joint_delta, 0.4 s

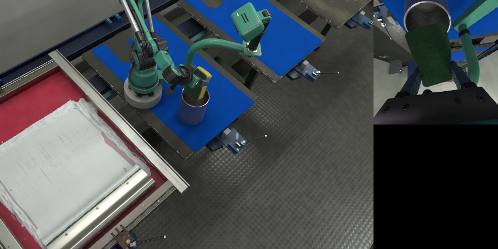R joints -26 -34 99 48 103 -104, 74 180 223, -52 55 -66, -70 -71 -3, 51. Camera 739 28 1057, -50 12 -86, -1 99 14

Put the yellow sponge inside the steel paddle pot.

R453550568524514520499
